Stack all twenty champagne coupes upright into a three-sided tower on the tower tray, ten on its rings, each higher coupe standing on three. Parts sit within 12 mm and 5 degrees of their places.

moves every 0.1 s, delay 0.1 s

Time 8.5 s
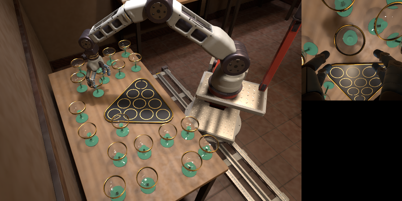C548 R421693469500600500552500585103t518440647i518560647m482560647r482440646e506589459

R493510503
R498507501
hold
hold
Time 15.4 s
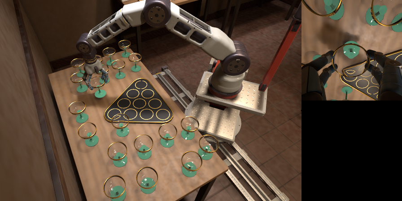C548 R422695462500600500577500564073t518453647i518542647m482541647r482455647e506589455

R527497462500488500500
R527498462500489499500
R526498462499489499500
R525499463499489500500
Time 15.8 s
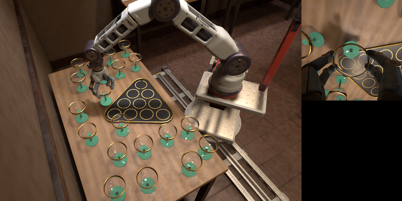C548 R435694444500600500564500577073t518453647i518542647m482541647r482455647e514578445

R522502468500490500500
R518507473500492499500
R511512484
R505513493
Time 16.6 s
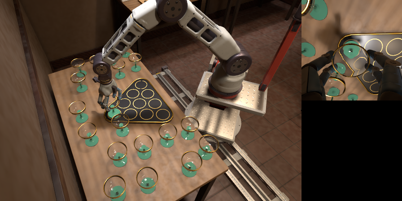C548 R444699430500600500553500585073t518453647i518542647m482541647r482455647e516576438

R500501501
R499504501
R499505500
R499504500
R500502500
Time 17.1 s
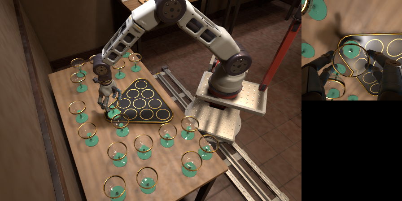C548 R444701430500600500553500585073t518453647i518542647m482541647r482455647e515577438

hold
R500500500
hold
R500501500t500502500i500493499m500494499r500511499
Rt500501500i500498500m500498500r500504500
Rt500499500i500501500m500501500r500499500
R500500500
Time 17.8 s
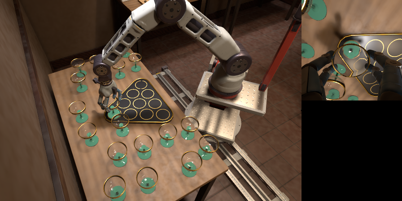C548 R444701430500600500553500585074t518453647i518543646m482542647r482453647e515577438

Rt500498500i500501500m500501500r500499500
Rm500501500r500499500
Rt500497500i500503500m500503500r500497500
Rt500494500i500508500m500508500r500494500
Rt500491500i500512500m500513500r500491500
Rt500489500i500513500m500514500r500490500
Rt500493500
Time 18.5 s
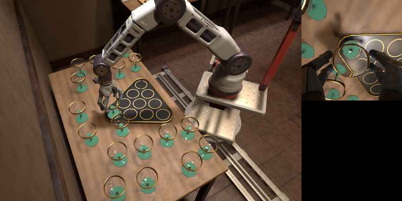C548 R444701430500600500553500585089t518445647i518551647m482550647r482447647e515577438

Rt500498500
hold
hold
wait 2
R500491500
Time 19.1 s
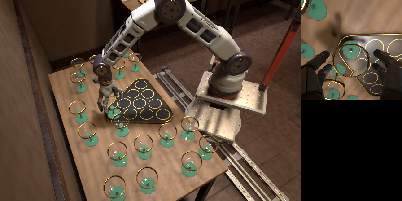C548 R444701430500600500553500585104t518440647i518560647m482560647r482440647e515577438

R500481499
R502473496
R505473490
R511481477
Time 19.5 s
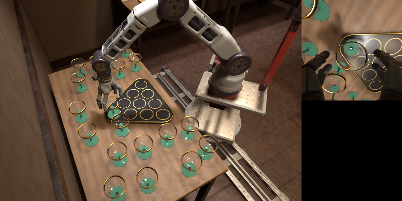C548 R444693429500600500553500585104t518440647i518560647m482560647r482440647e520572438

R518492464
R521498457
R522500457
R520503461
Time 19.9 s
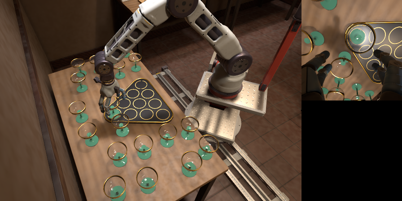C548 R452689414500600500553500585104t518440647i518560647m482560647r482440647e525568430

R516507468
R510514480
R504517490
R501511497
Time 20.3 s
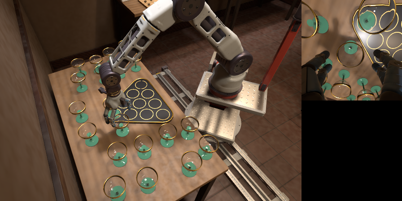C548 R458693402500600500553500585104t518440647i518560647m482560647r482440647e525570424

hold
hold
hold
R500509501
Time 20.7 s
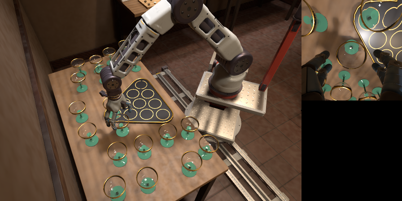C548 R458695402500600500553500585104t518440647i518560647m482560647r482440647e525570424

R501517501
R501520501
R500516500
R500510500
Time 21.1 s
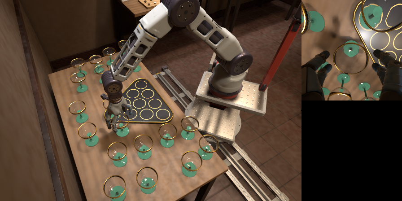C548 R458702402501600500553500585104t518440647i518560647m482560647r482440647e522573423

R500503500
hold
Rt500502499i500498500m500498500r500502500
Rt500506499i500495500m500495500r500505500
Rt500509500i500492500m500492500r500508500
Rt500510500i500490500m500490500r500510500
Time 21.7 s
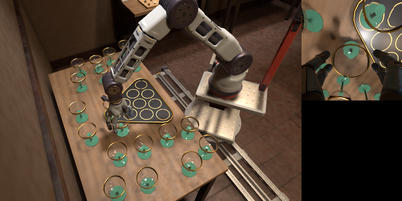C548 R458703402500600500553500585096t518444646i518556647m482556647r482444647e521574423

Rt500508500i500489500m500489500r500511500
Rt500505500i500489500m500489500r500511500
Rt500504500i500495500m500495500r500505500
Rt500506500i500495500m500495500r500499500
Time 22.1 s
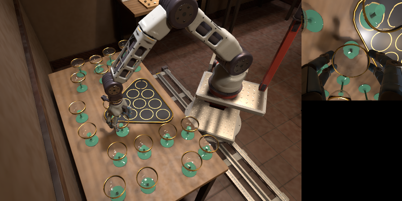C548 R458703402500600500553500585076t518453647i518545647m482545647r482454647e521574423

Rt500496500i500498500m500498500r500503500
Rt500499500i500492499m500492499r500509499
Rt500504500i500487499m500487499r500514499
Rt500507500i500485499m500485499r500516499
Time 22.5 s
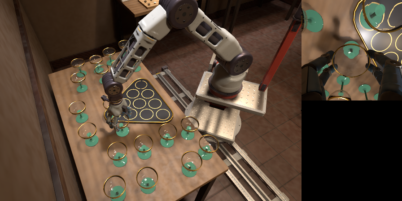C548 R458703402500600500553500585073t518453647i518542646m482542646r482455646e521574423

Ri500487499
R500499500m500487499
R500495500
R500489500
R500483501
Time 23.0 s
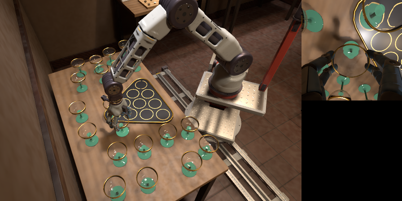C548 R458703402500600500553500585071t518453647i518541646m482541647r482455646e522574423

R502480503
R511483510
R520489520
R525495530
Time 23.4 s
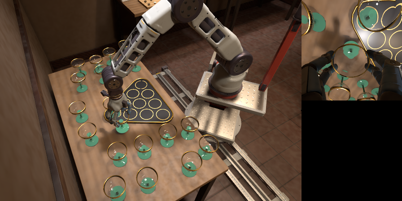C548 R461695405500600500553500585071t518453647i518541646m482541647r482455646e528567427

R526499536
R518500539
R507501539
R499504532
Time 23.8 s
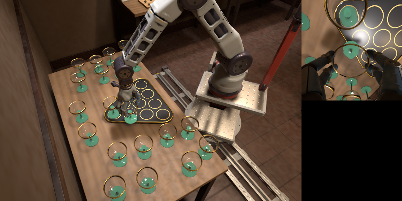C548 R470694418500600500553500585071t518453647i518541646m482541647r482455646e532562433

R497509523
R496511512
R496510504
R497506500
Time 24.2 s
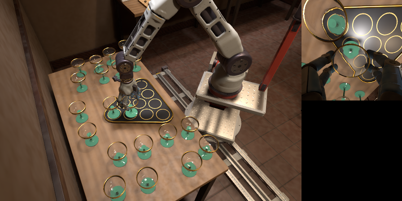C548 R469698429500600500553500585071t518453647i518541646m482541647r482455646e529564438

hold
hold
hold
R499502500
R498504501
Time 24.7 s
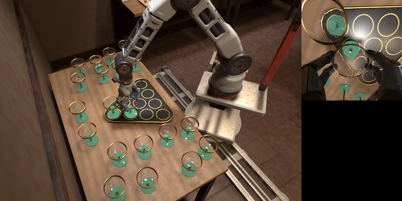C548 R468699429500600500553500585071t518453647i518541646m482541647r482455646e528565438

R497504501
R498503501
R499503500
R500502500
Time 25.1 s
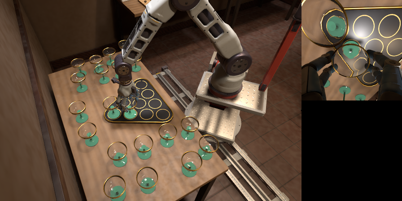C548 R467701429500600500553500585071t518453647i518541646m482541647r482455646e526566438

R500501500
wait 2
Rt500503500i500494500m500494500r500508500
Rt500501500i500500501m500500501r500500501
Rt500499500i500501500m500501500r500499500
R500501500
Rt500499500i500500499m500500499r500499500
Rt500498500i500501500m500501500r500499500
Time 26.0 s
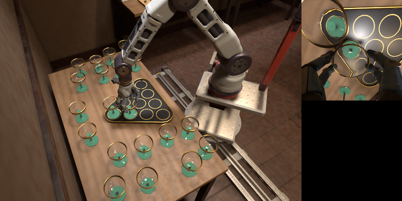C548 R467701429500600500553500585074t519452647i518542647m482543647r482453647e526566438

Rt500495500i500505500m500505500r500495500
Rt500492500i500512500m500511500r500493500
Rt500491500i500514500m500513500r500490500
Rt500491500i500513500m500512500r500491500
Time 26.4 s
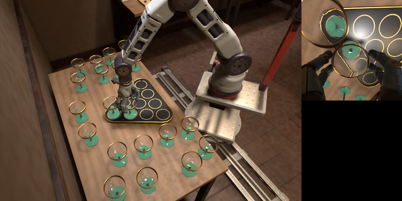C548 R467702429500600500553500585089t519445647i518550647m482550647r482448647e526566438

Rt500495500i500507500
Rt500499500
hold
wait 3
R500489500
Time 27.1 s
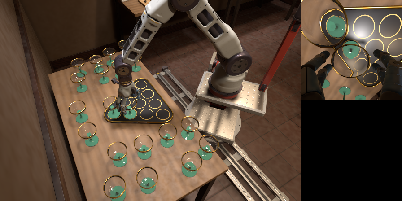C548 R467702429500600500553500585103t519440647i518559647m482559647r482440647e526566438

R499478499500499500500
R495471496500496501500
R489472491500493500500
R481481484500488500500
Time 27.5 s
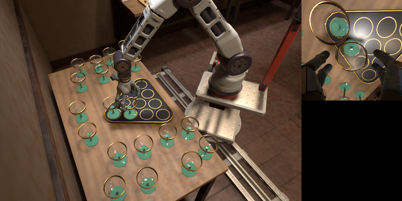C548 R466692428500600500550500587103t519440647i518559647m482559647r482440647e531562438

R474492478500484500500
R470499475500481500500
R470500474500481500500
R470501474500481500500
